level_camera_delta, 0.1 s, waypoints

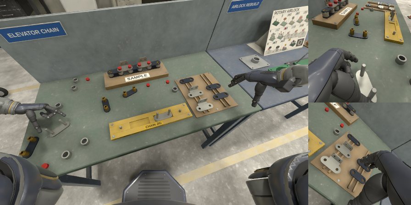R 368 393 326, 0 100 0, -43 0 90, 96, tips 15 -12 123, 21 106 124, 4 106 125, -13 107 122, -28 104 102. L -490 533 264, 50 74 -44, -67 0 -75, 69, tips 16 10 124, 15 -103 124, 6 -44 74, -10 -40 66, -21 -39 59. Base. Head 0 54. Camera 1436, 0 81 58, 100 0 0

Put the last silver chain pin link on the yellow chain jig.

R501500500 L516524487499501500501t500500500i500500500m500500500r500500500l499500499 B500500500 E503498
